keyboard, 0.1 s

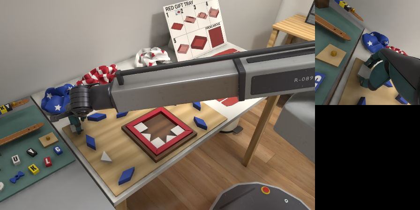R -270 667 666, -1 100 1, -50 -2 87, 38, tips 15 20 122, 23 72 123, 6 72 123, -9 32 78, -18 33 70. Base. Camera 1492, 3 64 77, 100 -4 0

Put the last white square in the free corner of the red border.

> x2 thumb 0 2 0 index 0 3 0 middle 0 -2 0
